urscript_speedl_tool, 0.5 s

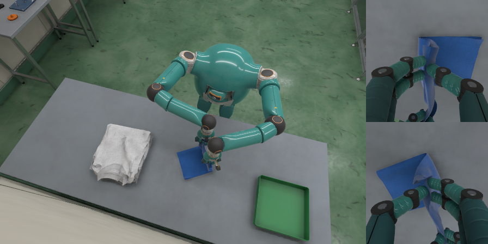R 125 1066 443, 0 100 0, 100 0 1, 0, tips 0 -7 143, 12 8 145, -12 10 145. L 156 1068 332, 3 100 0, -97 3 -24, 0, tips 0 8 143, 12 -9 146, -12 -9 145. Base. Camera 1218, 1 88 47, 100 -1 0

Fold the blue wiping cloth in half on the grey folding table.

speedl(in_tool([0.015, 0.052, -0.035, 0.00, 0.00, 0.15]), a=5) # right
rq_move(254) # right
set_thumb([0.000, 0.000, 0.000]) # right
set_index([0.000, 0.000, 0.000]) # right
set_middle([0.000, 0.000, 0.000]) # right
speedl(in_tool([-0.001, -0.055, -0.033, 0.00, 0.00, 0.00]), a=5) # left
rq_move(255) # left
set_thumb([0.000, 0.000, 0.000]) # left
set_index([0.000, 0.000, 0.000]) # left
set_middle([0.000, 0.000, 0.000]) # left
set_base([0.000, 0.000, 0.000])
